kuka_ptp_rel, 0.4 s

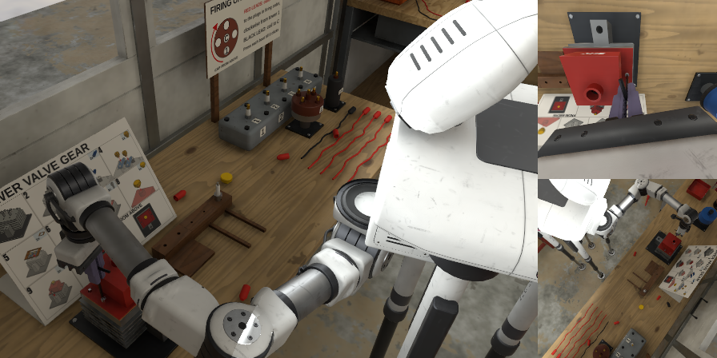R joints -72 101 78 98 77 100 155, 710 185 198, 1 0 -100, 6 100 0, 4. Torso joints 643. Base. Camera 256 667 957, 20 -74 -64, -95 -30 5

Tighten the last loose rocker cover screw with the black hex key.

PTP_REL {A1 -0.49, A2 4.47, A3 1.93, A4 -1.03, A5 -3.98, A6 -2.25, A7 -47.41}
GRIP(0.0)
